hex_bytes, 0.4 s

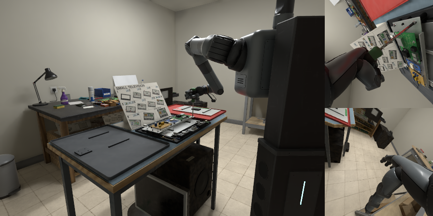R 983 187 1139, 0 100 0, -20 0 98, 96, tips 17 -26 116, 31 121 114, 6 122 115, -20 122 111. L 159 194 1179, -75 17 -64, 61 -17 -77, 0, tips 23 -36 94, 25 -44 67, 6 -41 66, -13 -37 60. Base. Camera 370, 0 22 98, 100 1 0

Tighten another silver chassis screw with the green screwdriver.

8008008008008008000008008008008008008008008008008008008007EF7837F29D07AB862FFF80080080080080080080081C8118017E8807800800800
